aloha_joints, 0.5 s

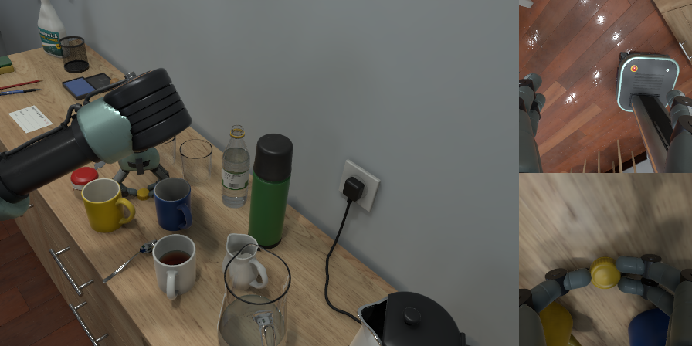R joints -22 120 119 -74 56 -78, 405 -404 4, 0 0 -100, 31 -95 0, 23, tips 0 -22 129, 12 17 130, -12 19 130. L joints 13 121 139 -60 77 -48, 314 326 141, 0 0 -100, 0 -100 0, 126, tips 0 75 145, 12 -74 147, -12 -74 147. Torso joints 518. Camera -375 -679 755, 77 0 -64, 6 -100 7
[0.221, 2.107, 2.423, -1.040, 1.339, -0.843, 1.00, 0.000, 0.075, 0.145, 0.012, -0.074, 0.147, -0.012, -0.074, 0.147, -0.381, 2.103, 2.078, -1.288, 0.982, -1.359, 0.19, 0.000, -0.022, 0.129, 0.012, 0.017, 0.130, -0.012, 0.019, 0.130, 0.518]

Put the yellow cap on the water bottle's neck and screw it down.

[0.222, 2.104, 2.424, -1.041, 1.341, -0.841, 1.00, 0.000, 0.075, 0.145, 0.012, -0.074, 0.147, -0.012, -0.074, 0.147, -0.268, 2.090, 2.080, -1.238, 1.086, -1.387, 0.06, 0.000, -0.008, 0.123, 0.012, 0.006, 0.125, -0.012, 0.006, 0.125, 0.518]
